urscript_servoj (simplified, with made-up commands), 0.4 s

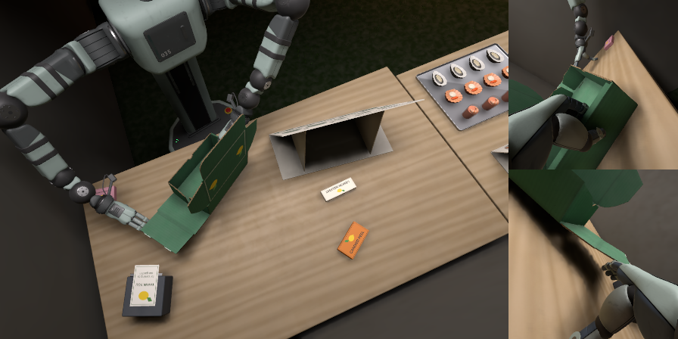R joints 128 60 -12 95 -32 -10 -81, 485 -406 806, 24 13 -96, 84 46 27, 81, tips 13 -31 89, 18 110 89, 3 111 91, -10 111 88. L joints 111 22 36 115 -7 8 -83, 426 -18 831, 8 -19 -98, -28 94 -20, 3, tips 13 -34 103, 19 -51 105, 4 -49 104, -10 -47 100. Torso joints 686. Base. Camera 883 -129 1732, -33 15 -93, 54 84 -6
right: servoj([2.2417, 1.0466, -0.2056, 1.6630, -0.5563, -0.1697, -1.4103])
right: rq_move(0)
right: set_thumb([0.013, -0.031, 0.089])
right: set_index([0.018, 0.110, 0.089])
right: set_middle([0.003, 0.111, 0.091])
right: set_ring([-0.010, 0.111, 0.088])
left: servoj([1.9431, 0.3771, 0.6332, 2.0019, -0.1183, 0.1364, -1.4461])
left: rq_move(246)
left: set_thumb([0.013, -0.034, 0.103])
left: set_index([0.019, -0.051, 0.105])
left: set_middle([0.004, -0.049, 0.104])
left: set_ring([-0.010, -0.047, 0.100])
set_torso([0.686])
set_base([0.000, 0.000, 0.0000])

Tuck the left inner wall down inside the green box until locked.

right: servoj([2.2276, 1.0403, -0.1888, 1.6510, -0.5558, -0.1806, -1.4035])
right: set_middle([0.003, 0.111, 0.090])
left: servoj([2.0045, 0.2454, 0.6667, 1.9314, 0.0397, 0.0544, -1.2723])
left: rq_move(255)
left: set_thumb([0.013, -0.063, 0.086])
left: set_index([0.017, -0.029, 0.094])
left: set_middle([0.004, -0.042, 0.101])
left: set_ring([-0.009, -0.044, 0.099])
set_base([0.000, 0.000, 0.0002])
